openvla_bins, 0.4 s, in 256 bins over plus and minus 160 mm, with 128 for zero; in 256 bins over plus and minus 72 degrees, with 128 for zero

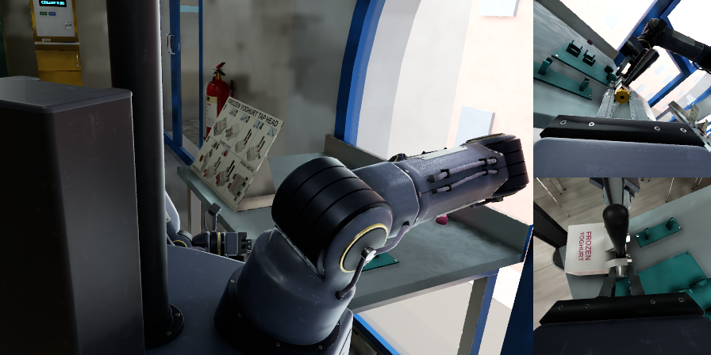R 161 154 1081, -65 74 20, -10 -34 94, 21. L 24 157 1068, 99 0 11, 11 -27 -96, 27. Base. Camera 563, 4 -94 -34

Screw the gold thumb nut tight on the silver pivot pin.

128 128 128 128 128 128 0 128 128 128 128 128 128 96 128 128 128
